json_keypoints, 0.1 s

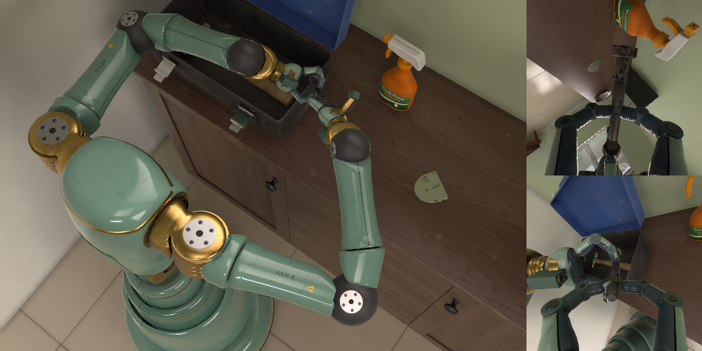R 410 -173 273, 52 68 -52, 37 -73 -58, 12, tips 0 -13 84, 0 10 84. L 434 -154 247, 38 -72 -58, 78 -9 62, 3, tips 0 9 84, 0 -5 84. Camera -65 -473 1337, 25 26 -93, 60 -80 -6
{"right": {"points": [347.9, -254.6, 336.0, 404.0, -161.5, 282.7, 415.8, -184.8, 264.1], "thumb": [0.0, -12.7, 84.5], "index": [0.0, 10.3, 84.1]}, "left": {"points": [388.2, -67.3, 316.2, 443.0, -154.8, 254.0, 425.5, -152.9, 239.9], "thumb": [0.0, 8.7, 83.8], "index": [0.0, -4.8, 84.4]}}

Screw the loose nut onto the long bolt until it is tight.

{"right": {"points": [348.3, -254.9, 336.6, 410.1, -167.5, 281.6, 409.6, -179.5, 265.6], "thumb": [0.0, -5.9, 80.6], "index": [0.0, -0.2, 78.5]}, "left": {"points": [388.2, -67.4, 316.2, 442.0, -154.7, 253.2, 426.5, -153.0, 240.7], "thumb": [0.0, -5.1, 72.9], "index": [0.0, 16.3, 63.4]}}
